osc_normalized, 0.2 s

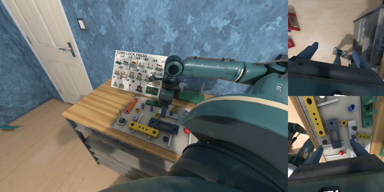R 291 -376 962, 0 0 -100, 44 -90 0, 88. L 365 301 1037, 17 3 -98, 17 -99 0, 110. Base. Head -42 38. Camera 93 -58 1317, 58 -53 -62, -67 -74 0

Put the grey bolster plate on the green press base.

[-0.021, 0.013, -0.148, 0.000, 0.000, -0.013, -0.23, 0.000, 0.000, 0.000, 0.000, 0.000, 0.000, -0.99, 0.000, 0.000, 0.000, 0.000, 0.000]
